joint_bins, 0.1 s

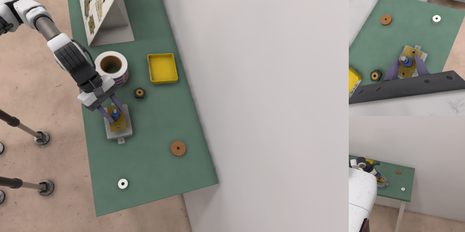R joints -67 78 79 135 99 68 -13, 661 -106 95, 36 -51 -78, -81 -59 1, 40. Torso joints 555. Camera 683 -390 805, 22 31 -92, 96 -25 15

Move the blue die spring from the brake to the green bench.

128 128 128 128 128 128 128 22 128
